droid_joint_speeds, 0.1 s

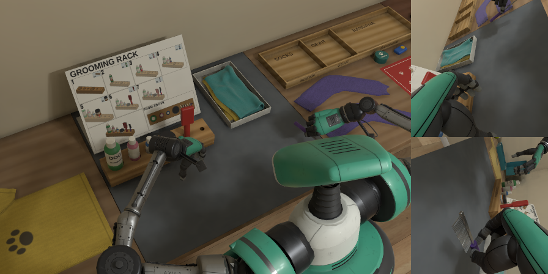R joints 109 118 -105 127 127 -49 -104, 396 -355 72, 56 3 -83, 10 99 11, 1, tips 15 35 123, 16 58 124, 7 45 63, -10 43 56, -22 42 51. L joints 116 60 -93 116 110 -59 -16, 467 99 163, 0 0 -100, -34 94 0, 75, tips 15 -2 124, 21 -92 126, 4 -92 126, -13 -92 122, -28 -94 107. Torso joints 175. Base. Camera -175 571 1272, 49 -40 -77, -60 -80 3

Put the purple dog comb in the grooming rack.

[-0.08, -0.23, 0.34, -0.13, -0.01, -0.31, 0.68, 1.00, 0.000, 0.000, 0.000, 0.000, 0.000, 0.000, 0.000, 0.000, 0.000, 0.000, 0.000, 0.000, 0.000, 0.000, 0.000, 0.00, 0.00, 0.00, 0.00, 0.00, 0.00, 0.00, 0.21, 0.000, 0.000, 0.000, 0.000, 0.000, 0.000, 0.000, 0.000, 0.000, 0.000, 0.000, 0.000, 0.000, 0.000, 0.000, 0.000, 0.000, 0.000, 0.00]
